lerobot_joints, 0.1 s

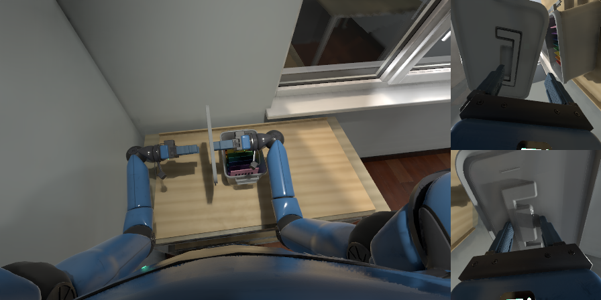R joints 4 8 93 91 -94 -18, 487 -20 280, 0 100 0, -50 0 87, 56. L joints 8 13 79 90 -99 -28, 512 57 237, 0 -100 0, 50 0 -86, 84. Torso joints 742. Base. Camera 100 -8 855, 54 -7 -84, -13 -99 0
{"right_j1.pos": 3.9, "right_j2.pos": 8.4, "right_j3.pos": 93.3, "right_j4.pos": 90.7, "right_j5.pos": -94.0, "right_j6.pos": -18.4, "right_grip.pos": 60, "left_j1.pos": 8.4, "left_j2.pos": 13.1, "left_j3.pos": 79.4, "left_j4.pos": 90.4, "left_j5.pos": -98.6, "left_j6.pos": -27.7, "left_grip.pos": 89, "t1.pos": 742.1, "forward.pos": 0.0, "left.pos": 0.0, "turn_left.pos": 0.0}

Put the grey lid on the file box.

{"right_j1.pos": 4.0, "right_j2.pos": 8.4, "right_j3.pos": 93.3, "right_j4.pos": 90.7, "right_j5.pos": -94.0, "right_j6.pos": -18.3, "right_grip.pos": 47, "left_j1.pos": 4.2, "left_j2.pos": 12.0, "left_j3.pos": 80.9, "left_j4.pos": 90.2, "left_j5.pos": -94.1, "left_j6.pos": -27.4, "left_grip.pos": 89, "t1.pos": 742.1, "forward.pos": 0.0, "left.pos": 0.2, "turn_left.pos": 0.0}
